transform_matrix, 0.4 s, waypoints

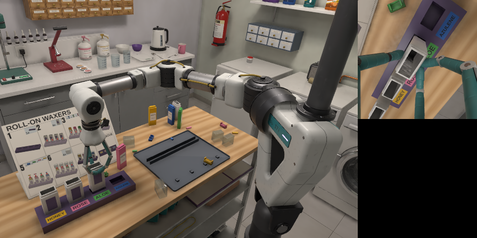R 578 -265 139, 2 -4 -100, -54 84 -5, 22, tips 0 -31 199, 5 9 196, -6 9 195. Base. Camera 395 517 811, -13 -86 -49, -99 11 6
matrix: -0.839 -0.544 0.020 0.578 -0.544 0.838 -0.045 -0.265 0.008 -0.048 -0.999 0.139; gripper: 0.022; thumb: 0.000 -0.031 0.199; index: 0.005 0.009 0.196; middle: -0.006 0.009 0.195
base: 0.000 0.000 0.000

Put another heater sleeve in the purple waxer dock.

matrix: -0.840 -0.543 0.021 0.578 -0.543 0.838 -0.046 -0.266 0.008 -0.049 -0.999 0.133; gripper: 0.008; thumb: 0.000 0.003 0.188; index: 0.001 -0.014 0.189; middle: -0.001 -0.014 0.188
